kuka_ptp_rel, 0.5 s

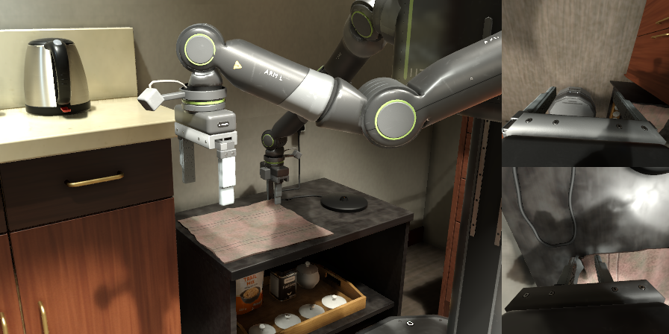R joints -29 52 38 95 -46 113, 7 -710 482, 0 1 -100, 6 100 1, 35. L joints 65 -22 52 -3 -113 32, 593 -91 826, 0 0 -100, 0 -100 0, 110. Torso joints 580. Camera 939 556 1083, -53 -80 -30, -83 55 0

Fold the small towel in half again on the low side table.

R: PTP_REL {A1 1.11, A2 -0.43, A3 -1.71, A4 0.02, A5 -0.29, A6 -1.16}
R: GRIP(28.6)
